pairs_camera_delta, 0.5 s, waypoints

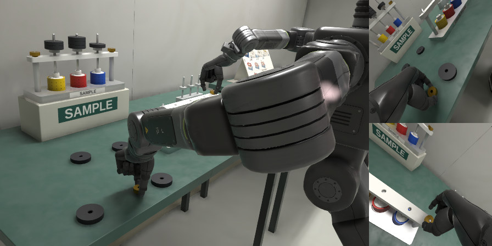R 96 -129 1153, -10 94 34, -81 -27 52, 22, tips 15 20 125, 15 70 125, 7 44 74, -10 40 66, -21 39 59. L -108 152 732, -9 93 35, 39 35 -85, 12, tips 14 -28 124, 15 -65 126, 7 -45 63, -10 -43 56, -22 -42 51. Base. Camera 1272, 9 -93 -35

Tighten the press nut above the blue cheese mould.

R: position x=+0 y=-2 z=+3 rotation rx=-0.4 ry=+3.4 rz=+1.5 grip=+10 thumb thumb_x=-5 thumb_y=-5 thumb_z=-2 index index_x=+0 index_y=+9 index_z=+0 middle middle_x=+0 middle_y=+0 middle_z=+0 ring ring_x=+0 ring_y=+0 ring_z=+0 little little_x=+0 little_y=+0 little_z=+0 | L: position x=+0 y=+0 z=+0 grip=-12 thumb thumb_x=+2 thumb_y=-12 thumb_z=-3 index index_x=+2 index_y=+13 index_z=-4 middle middle_x=+0 middle_y=+0 middle_z=+0 ring ring_x=+0 ring_y=+0 ring_z=+0 little little_x=+1 little_y=+0 little_z=+0 | base forward=+0 left=+0 turn_left=+0.0
